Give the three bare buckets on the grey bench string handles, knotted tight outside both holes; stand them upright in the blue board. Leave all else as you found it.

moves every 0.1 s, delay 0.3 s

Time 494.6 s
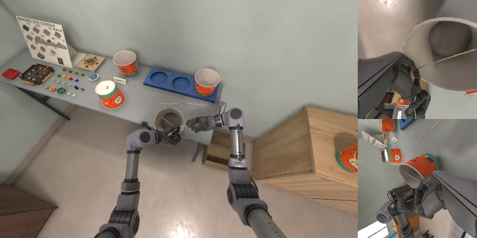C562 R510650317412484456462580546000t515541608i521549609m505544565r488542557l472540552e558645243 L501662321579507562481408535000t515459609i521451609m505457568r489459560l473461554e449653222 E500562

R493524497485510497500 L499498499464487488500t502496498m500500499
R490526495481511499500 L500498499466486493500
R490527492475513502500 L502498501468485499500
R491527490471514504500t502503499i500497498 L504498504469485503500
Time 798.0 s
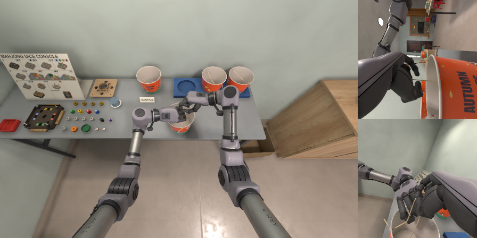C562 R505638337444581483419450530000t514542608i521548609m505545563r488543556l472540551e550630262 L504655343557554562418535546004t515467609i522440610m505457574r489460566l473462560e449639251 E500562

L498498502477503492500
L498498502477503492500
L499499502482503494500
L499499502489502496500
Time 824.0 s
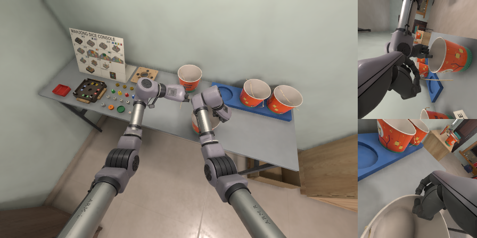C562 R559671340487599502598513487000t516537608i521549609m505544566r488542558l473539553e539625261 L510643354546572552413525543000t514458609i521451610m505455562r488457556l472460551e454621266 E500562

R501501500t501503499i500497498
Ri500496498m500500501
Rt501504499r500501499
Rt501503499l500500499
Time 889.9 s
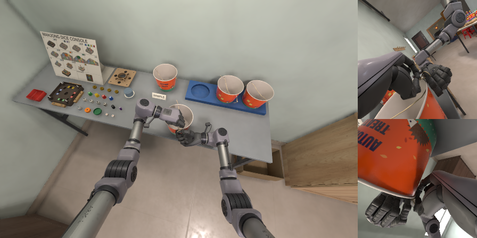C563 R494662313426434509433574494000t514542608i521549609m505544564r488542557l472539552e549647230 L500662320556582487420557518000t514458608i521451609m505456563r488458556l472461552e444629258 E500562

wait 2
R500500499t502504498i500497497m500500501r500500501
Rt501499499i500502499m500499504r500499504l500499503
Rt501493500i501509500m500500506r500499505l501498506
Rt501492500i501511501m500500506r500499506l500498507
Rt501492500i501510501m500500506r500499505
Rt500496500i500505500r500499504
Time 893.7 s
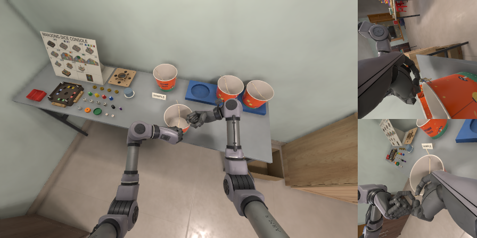C563 R509650317428527436453550573004t516533608i522560610m505544574r489540566l473537559e550636250 L498661312560542568432481571000t514458608i521452609m505455563r488457556l472460551e444650221 E500562

R489508511519483495500 L499511495529515502500
R487509511518483495500 L498512496530515502500
R488509510517483495500 L499511497529515502500
R488509510517483494500 L499511497529516503500
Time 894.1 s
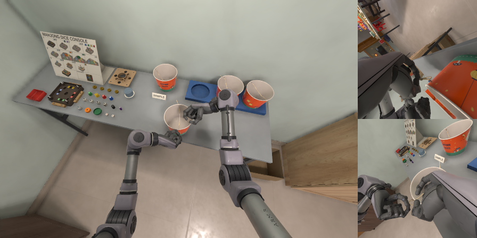C562 R509654328445549432438531572004t516533608i522560610m505544574r489540566l473537559e548634263 L500666316569518570444453568000t514458608i521452609m505455563r488457556l472460551e446654223 E500562

R488509510516484495500 L499511497528515503500
R488509509516484495500 L499511498528515502500
R492507507514487496500 L500508498522512502500
R494505505510491497500 L500505499516508502500
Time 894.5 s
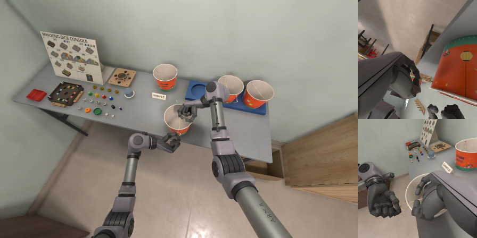C563 R503656326466569436424519562004t516533608i522560610m505544574r489540566l473537559e538623262 L498667308584493553461425553000t514458608i521452609m505455563r488457556l472460551e441651216 E500562

R497503503505495498500 L500503499509504501500
R498501501502498499500
hold
L501500500500500500500
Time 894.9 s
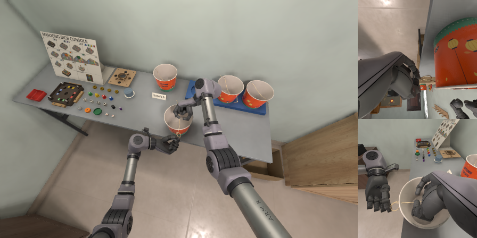C563 R499659329482582446414513549004t516533608i522560610m505544574r489540566l473537559e532617266 L498670306593481532471409530000t514458608i521452609m505455563r488457556l472460551e440651217 E500562

hold
hold
R499505499502501500500t500499500
R498511498505502499500
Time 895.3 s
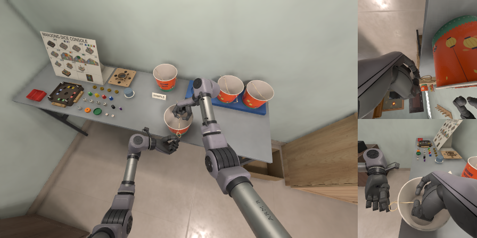C563 R499659330483583447413513548004t516533608i522560610m505544574r489540566l473537559e532617266 L498670306593480531471409529000t514458608i521452609m505455563r488457556l472460551e440651217 E500562

R497517495507503499500
R496521494508504498500
R496519493506503499500
R496515494
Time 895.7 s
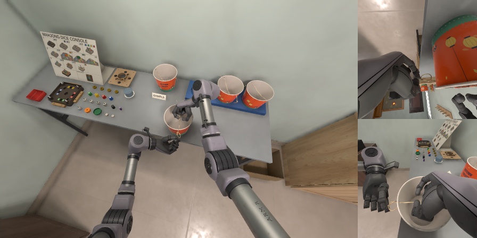C563 R498663329483586451414512550005t516532608i522560610m505544574r489540566l473537559e531621261 L498670306593480531471409529000t514458608i521452609m505455563r488457556l472460551e440651217 E500562

R498510496
R499506498
R499502499
hold
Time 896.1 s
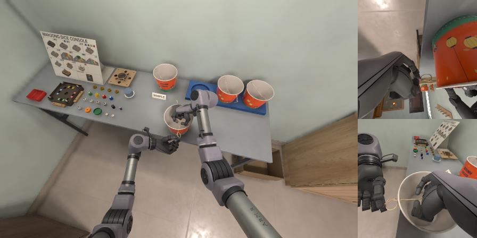C562 R499672334483589457415509553005t516532608i522560610m505544574r489540566l473537559e531629264 L500673312592480533470409529000t514458608i521452609m505455563r488457556l472460551e443654223 E500562

R500500500
hold
hold
R500501500
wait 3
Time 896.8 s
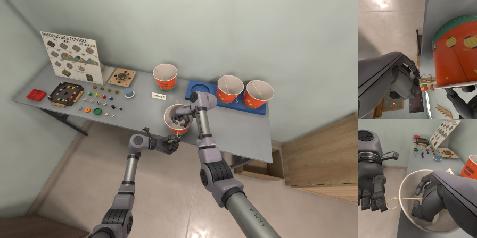C563 R497671326482589457416509554005t516532608i522560610m505544574r489540566l473537559e528626256 L498670306593480531471409529000t514458608i521452609m505455563r488457556l472460551e440651217 E500562

Rt500504500i500496500
Rt500505500i500495500
Rt500505500i500495500
Rt500504500i500495500
Rt500503500i500495500
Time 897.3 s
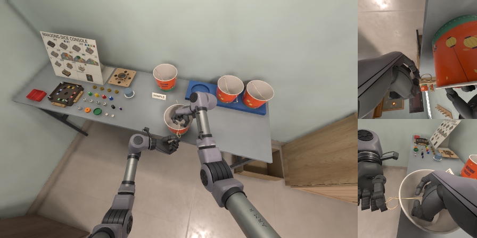C563 R497671326482589457416509554002t516534608i522558610m505544574r489540566l473537559e528626256 L498670306593480531471409529000t514458608i521452609m505455563r488457556l472460551e440651217 E500562

Rt500503500i500495500
Rt500504500i500495499
Rt500504499i500495498
Rt500505499
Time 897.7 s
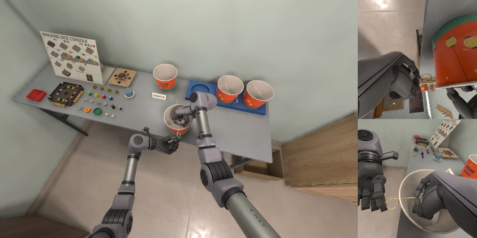C563 R497671326482589457416509554000t516538609i521552610m505544574r489540566l473537559e528626256 L498670306593480531471409529000t514458608i521452609m505455563r488457556l472460551e440651217 E500562

Rt500505499i500496498
hold
Rt501502498i500497498
Rt501505497i500495496m500500498r500500498l500501499
Rt501507496i499492495m500500497r500500497l500500497
Rm500500497
Rm500500497r500500497l500500498
Rt502507496m500500497r500500497l500500498
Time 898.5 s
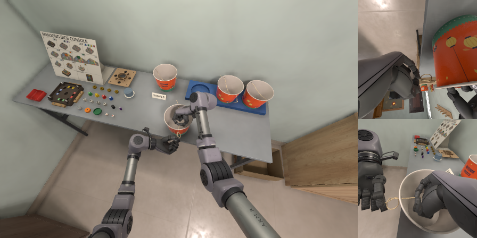C563 R497671326482589457416509554000t515541609i521549610m505544574r489540566l473537559e528626256 L498670306593480531471409529000t514458608i521452609m505455563r488457556l472460551e440651217 E500562

Rm500500497l500500498
Rm500500497r500500497l500500498
Rm500500497l500500498
Rm500500497r500501497l500501498
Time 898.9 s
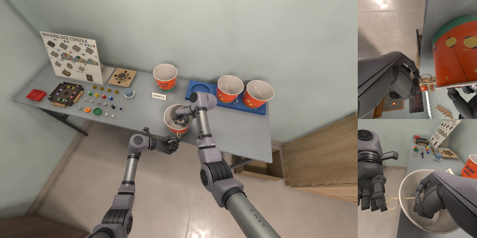C563 R497671326482589457416509554000t514542608i521549609m505544568r489540561l473537555e528626256 L498670306593480531471409529000t514458608i521452609m505455563r488457556l472460551e440651217 E500562

R500499500t502508496i499492495m500500497l500501498 Lt503492496i499508495
R501497501502501501500t502509495i499492494m500500497r500501498l500501498
R503493502504501502500m500501498r500501499 L499500501501502500500
R505489504506502504500r500501499l500501499 L499502501502505500500
R507487506507503506500m500501499r500502499 L498503502504510499500
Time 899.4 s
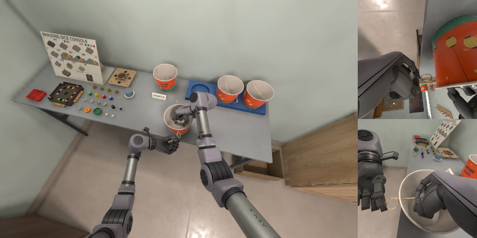C563 R497671326482589458416509554000t514542608i521549609m505544565r488541557l473538553e528627255 L498670306593480531471409529000t514458608i521452609m505455563r488457556l472460551e440651217 E500562

R509486507508503506500t503508496l500501499 L497505504507515499500
R511487507509503506500l500501499 L496505506509518499500
R510488509508502506500 L496503507509519500500
R509490511507502506500 L496499508508518501500
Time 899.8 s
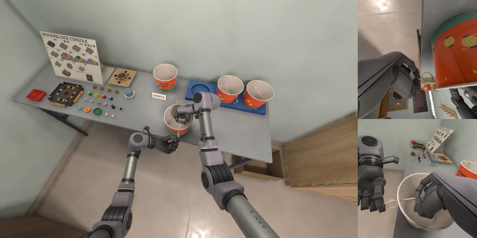C562 R500669335475591467417498556000t514542608i521548609m505545563r488543556l472539551e534633260 L500674312595478522473408527000t514458608i521452609m505455563r488457556l472460551e442652230 E500562

R508491514507503506500 L497496510507517503500
R508492514506503505500 L497495510507516503500
R507493513505502504500 L498495508506514503500
R506494512504501503500 L499496505505510502500
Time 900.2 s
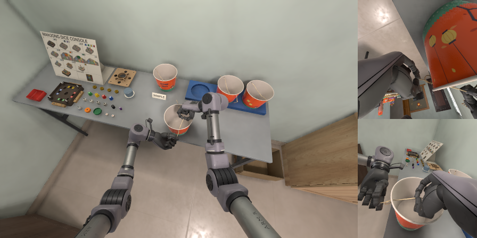C562 R504664340467592479420484558000t514542608i521548609m505545562r488543556l472540551e539635259 L498675315597477493479405522000t514458608i521452609m505455563r488457556l472460551e440645246 E500562

R505495510 L500498503504508501500
R504496508501500501500 L500500501502505501500
R502497506501500501500 L501499501501503501500
R501499503
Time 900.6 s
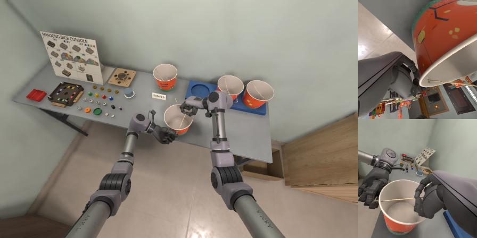C563 R505659339461591486423476560000t514542608i521548609m505545562r488543556l472540551e540631254 L495670310594482472487402517000t514458608i521452609m505455563r488457556l472460551e438636249 E500562

L500500500
hold
R500499500
hold
